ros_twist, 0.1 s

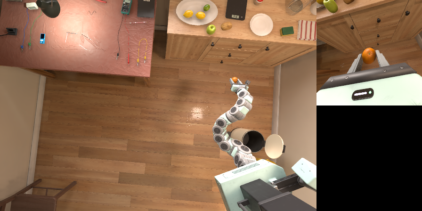R 362 567 872, 26 57 -78, 91 -41 0, 46. Base. Camera -308 510 2251, 2 5 -100, 94 -34 0

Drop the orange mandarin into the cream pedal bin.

twist: {linear: {x: 0.000, y: 0.000, z: 0.000}, angular: {x: 0.00, y: 0.00, z: 0.00}}
gripper: {position: 0.013}
cmd_vel: {linear: {x: 0.011, y: -0.074}, angular: {z: -0.08}}
